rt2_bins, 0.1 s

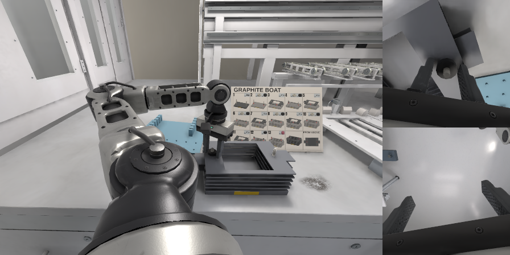R 160 -554 1023, 0 0 -100, 0 100 0, 110. L 232 497 936, 0 0 -100, -62 78 0, 40. Base. Head 77 28. Camera 61 89 1261, 20 86 -47, 97 -23 0

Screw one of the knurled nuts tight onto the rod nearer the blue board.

0 128 128 128 128 128 128 0 128 128 128 128 128 174 163 128 128 128 128 128
